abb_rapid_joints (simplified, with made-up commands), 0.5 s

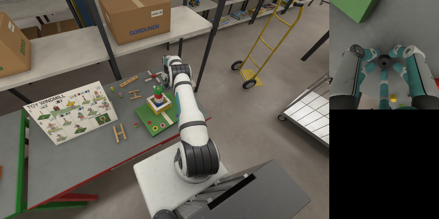R joints 21 78 44 0 57 -14, 733 -251 17, 0 0 -100, 99 -12 0, 41, tips 0 -28 147, 28 -9 147, 17 23 146, -16 23 147, -27 -9 147. Torso joints 734. Base. Camera 7 153 888, 49 -25 -83, -46 -89 0
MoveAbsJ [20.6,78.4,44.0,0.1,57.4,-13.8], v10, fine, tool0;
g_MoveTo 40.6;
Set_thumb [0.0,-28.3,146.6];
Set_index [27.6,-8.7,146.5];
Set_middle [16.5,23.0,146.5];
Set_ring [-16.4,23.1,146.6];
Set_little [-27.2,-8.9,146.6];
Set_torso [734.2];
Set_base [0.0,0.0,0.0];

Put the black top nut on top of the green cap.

g_MoveTo 22.3;
Set_thumb [0.0,-18.4,146.6];
Set_index [18.4,-5.6,146.6];
Set_middle [10.9,15.4,146.6];
Set_ring [-10.8,15.5,146.7];
Set_little [-17.7,-5.3,146.7];
Set_base [0.1,0.1,0.0];
